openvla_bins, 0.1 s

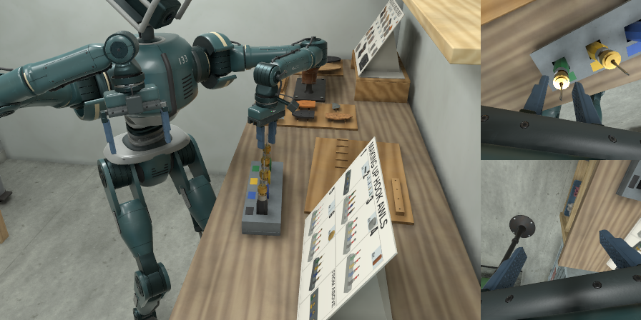R -221 -39 1008, 10 92 38, 94 -21 27, 110. L 78 -54 1355, 2 87 49, -71 35 -61, 36. Base. Camera 1565, -2 -87 -48

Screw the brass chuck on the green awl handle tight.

128 128 128 128 128 128 255 127 118 121 127 128 127 85 128 128 128
